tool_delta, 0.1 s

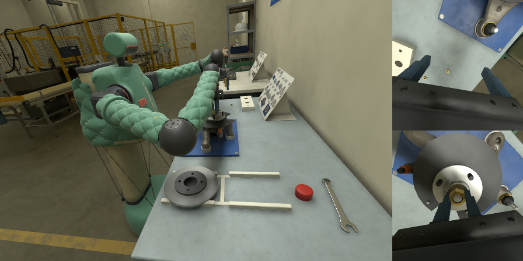R 60 368 946, 0 100 0, -61 0 79, 30. L 118 321 1206, 0 100 0, -100 0 -8, 110. Base. Camera 535, -6 45 89, 99 12 0

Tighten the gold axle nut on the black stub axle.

R500500500500500539496 L500500500500500500500 B500500500
